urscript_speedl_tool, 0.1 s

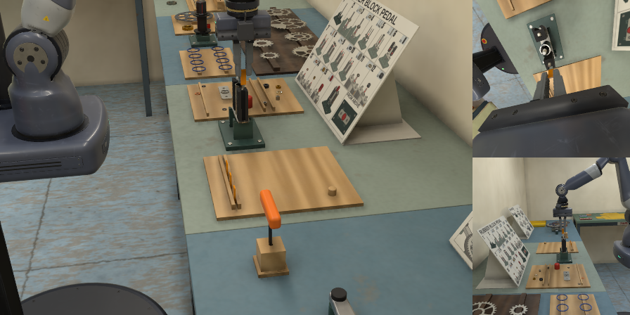R 8 426 1195, 0 100 0, 99 0 15, 11. Base. Camera 1456, -1 47 88, 100 2 0

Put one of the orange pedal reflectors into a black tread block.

speedl(in_tool([0.001, 0.000, 0.019, 0.00, 0.00, 0.00]), a=5)
rq_move(235)
set_base([0.000, 0.000, 0.00])
